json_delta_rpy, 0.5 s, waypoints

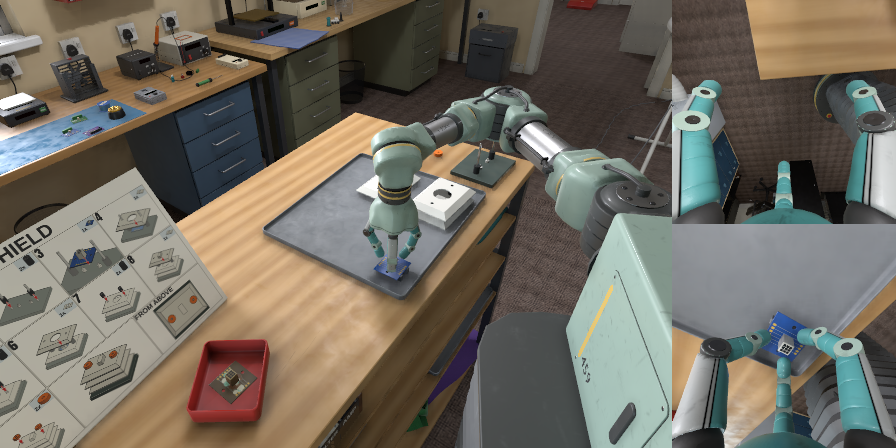R 369 -348 44, 0 0 -100, -92 40 0, 36, tips 0 -26 146, 23 13 147, -22 13 146. L 579 328 220, 0 0 -100, 0 -100 0, 142, tips 0 82 147, 71 -41 147, -71 -41 147. Base. Camera 306 306 655, 20 -75 -62, -97 -22 -5

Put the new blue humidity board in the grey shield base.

{"right": {"position": {"x": 0.1, "y": -0.3, "z": -7.8}, "rotation": {"roll": 0.0, "pitch": -0.1, "yaw": -0.1}, "thumb": {"thumb_x": 0.0, "thumb_y": -0.1, "thumb_z": 0.0}, "index": {"index_x": 0.0, "index_y": -0.2, "index_z": -0.7}, "middle": {"middle_x": -0.2, "middle_y": 0.0, "middle_z": -0.1}}, "left": {"position": {"x": 0.1, "y": 0.1, "z": -0.1}, "rotation": {"roll": -0.1, "pitch": 0.0, "yaw": 0.0}}, "base": {"forward": 0.0, "left": 0.2, "turn_left": 0.0}}
